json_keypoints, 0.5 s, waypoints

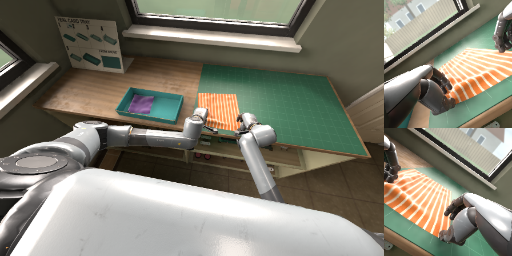R 518 -180 826, 23 10 -97, 97 0 23, 36, tips 16 21 124, 26 73 125, 6 73 124, -15 73 121. L 516 15 823, 23 -11 -97, -97 0 -24, 20, tips 18 -31 123, 25 -67 124, 6 -66 124, -14 -62 121. Base. Head 10 60. Camera 115 11 1422, 49 9 -87, 17 -98 0
{"right": {"points": [491.2, -192.4, 942.3, 491.2, -180.3, 819.7, 545.7, -180.1, 832.5], "thumb": [16.1, 20.5, 123.9], "index": [25.9, 72.9, 125.0], "middle": [5.6, 73.2, 124.4], "ring": [-14.9, 73.2, 121.4]}, "left": {"points": [488.1, 27.5, 938.5, 496.9, 14.5, 817.9, 535.5, 14.7, 827.2], "thumb": [17.8, -30.6, 122.6], "index": [25.4, -67.2, 124.4], "middle": [5.6, -66.4, 124.1], "ring": [-13.9, -61.6, 121.0]}, "base": [0.0, 0.0, 0.000], "head": [0.175, 1.048]}

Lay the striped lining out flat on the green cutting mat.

{"right": {"points": [470.9, -187.5, 936.4, 485.3, -175.4, 814.1, 541.7, -175.2, 835.7], "thumb": [16.7, 15.8, 123.7], "index": [25.6, 72.4, 125.4], "middle": [5.6, 72.5, 124.6], "ring": [-14.6, 73.0, 121.7]}, "left": {"points": [466.5, 31.4, 930.7, 489.3, 18.6, 811.5, 530.2, 19.0, 827.4], "thumb": [17.0, -26.3, 123.6], "index": [25.5, -67.8, 124.5], "middle": [5.6, -66.3, 124.2], "ring": [-14.2, -62.0, 121.0]}, "base": [0.1, 0.0, 0.000], "head": [0.172, 1.046]}
